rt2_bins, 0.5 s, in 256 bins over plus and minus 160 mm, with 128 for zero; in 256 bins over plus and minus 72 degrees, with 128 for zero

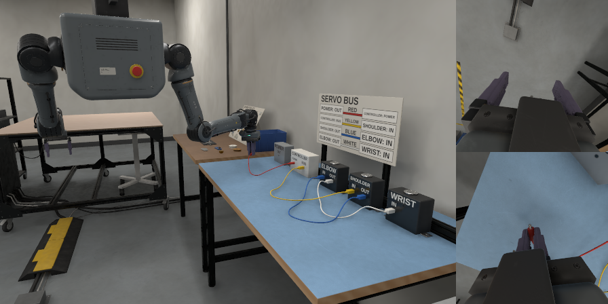R 185 -710 874, 2 -7 -100, -80 -60 3, 12. L 611 238 902, 0 0 -100, 0 -100 0, 94. Base. Camera -1210 176 1263, 86 -45 -23, -47 -88 -1

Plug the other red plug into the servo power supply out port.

0 117 73 127 134 128 67 255 128 128 128 128 128 128 0 128 128 128
